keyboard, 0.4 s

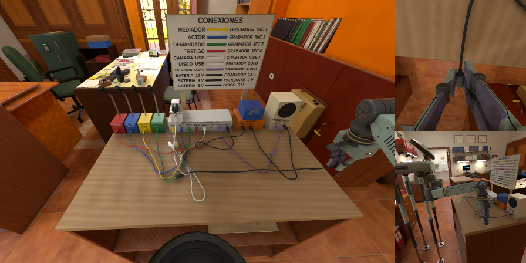R 526 442 318, 21 98 3, -14 0 99, 12. Base. Head 0 41. Camera 508, 0 66 75, 100 0 0

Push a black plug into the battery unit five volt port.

> a10 w8 q3 x5
